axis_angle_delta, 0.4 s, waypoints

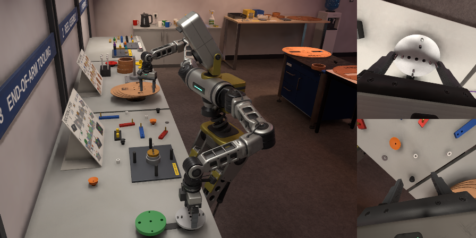R 200 -470 188, 0 0 -100, 76 -65 0, 70. L 412 488 53, 0 -1 -100, 27 96 -1, 103. Base. Camera 876 1262 877, -42 -80 -43, -89 45 2

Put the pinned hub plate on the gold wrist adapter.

right position: 0.0 0.0 0.0
left position: -0.4 -6.0 3.9; rotation: 0.47 -0.86 0.17 0.1; gripper: 9.3
base: 0.0 0.0 0.0
